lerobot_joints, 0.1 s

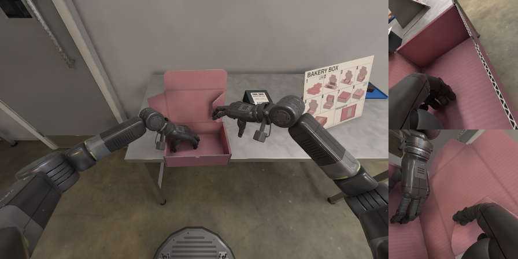R joints 38 42 -35 112 62 -61 -11, 485 -130 947, 23 15 -96, 57 78 26, 96, tips 15 -12 123, 24 106 124, 7 109 125, -10 40 66, -21 39 60. L joints 53 30 -66 87 77 -58 -33, 468 39 816, 1 -1 -100, -21 98 -1, 75, tips 16 0 124, 21 -90 125, 4 -90 125, -13 -91 122, -27 -91 109. Torso joints 311. Base. Head 0 48. Camera 81 -1 1398, 65 0 -76, 0 -100 0
{"right_j1.pos": 38.0, "right_j2.pos": 42.3, "right_j3.pos": -34.6, "right_j4.pos": 112.3, "right_j5.pos": 61.9, "right_j6.pos": -60.9, "right_j7.pos": -11.0, "right_grip.pos": 100, "right_thumb_x.pos": 15.2, "right_thumb_y.pos": -12.3, "right_thumb_z.pos": 122.8, "right_index_x.pos": 23.5, "right_index_y.pos": 106.3, "right_index_z.pos": 124.0, "right_middle_x.pos": 6.8, "right_middle_y.pos": 108.9, "right_middle_z.pos": 125.0, "right_ring_x.pos": -10.1, "right_ring_y.pos": 40.1, "right_ring_z.pos": 66.2, "right_little_x.pos": -21.5, "right_little_y.pos": 39.3, "right_little_z.pos": 59.6, "left_j1.pos": 53.4, "left_j2.pos": 29.6, "left_j3.pos": -65.9, "left_j4.pos": 87.2, "left_j5.pos": 76.5, "left_j6.pos": -58.0, "left_j7.pos": -33.0, "left_grip.pos": 78, "left_thumb_x.pos": 16.4, "left_thumb_y.pos": -0.3, "left_thumb_z.pos": 123.8, "left_index_x.pos": 20.9, "left_index_y.pos": -90.0, "left_index_z.pos": 125.2, "left_middle_x.pos": 4.2, "left_middle_y.pos": -89.8, "left_middle_z.pos": 124.5, "left_ring_x.pos": -12.7, "left_ring_y.pos": -91.1, "left_ring_z.pos": 121.7, "left_little_x.pos": -27.1, "left_little_y.pos": -91.1, "left_little_z.pos": 108.5, "t1.pos": 310.8, "forward.pos": 0.0, "left.pos": 0.0, "turn_left.pos": 0.0, "pan.pos": 0.0, "tilt.pos": 48.1}

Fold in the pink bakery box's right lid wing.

{"right_j1.pos": 37.0, "right_j2.pos": 47.0, "right_j3.pos": -30.5, "right_j4.pos": 104.9, "right_j5.pos": 84.4, "right_j6.pos": -59.9, "right_j7.pos": -31.8, "right_grip.pos": 100, "right_thumb_x.pos": 15.2, "right_thumb_y.pos": -12.4, "right_thumb_z.pos": 122.6, "right_index_x.pos": 23.4, "right_index_y.pos": 105.6, "right_index_z.pos": 123.7, "right_middle_x.pos": 5.2, "right_middle_y.pos": 109.2, "right_middle_z.pos": 124.3, "right_ring_x.pos": -10.0, "right_ring_y.pos": 40.1, "right_ring_z.pos": 66.6, "right_little_x.pos": -21.2, "right_little_y.pos": 39.3, "right_little_z.pos": 59.6, "left_j1.pos": 52.2, "left_j2.pos": 29.7, "left_j3.pos": -65.9, "left_j4.pos": 86.4, "left_j5.pos": 76.9, "left_j6.pos": -56.8, "left_j7.pos": -34.7, "left_grip.pos": 74, "left_thumb_x.pos": 15.5, "left_thumb_y.pos": -3.3, "left_thumb_z.pos": 124.9, "left_index_x.pos": 20.8, "left_index_y.pos": -89.0, "left_index_z.pos": 125.4, "left_middle_x.pos": 4.1, "left_middle_y.pos": -90.5, "left_middle_z.pos": 125.6, "left_ring_x.pos": -12.7, "left_ring_y.pos": -90.9, "left_ring_z.pos": 121.7, "left_little_x.pos": -27.4, "left_little_y.pos": -92.7, "left_little_z.pos": 108.8, "t1.pos": 310.3, "forward.pos": 0.1, "left.pos": -0.1, "turn_left.pos": 0.0, "pan.pos": -0.2, "tilt.pos": 47.9}
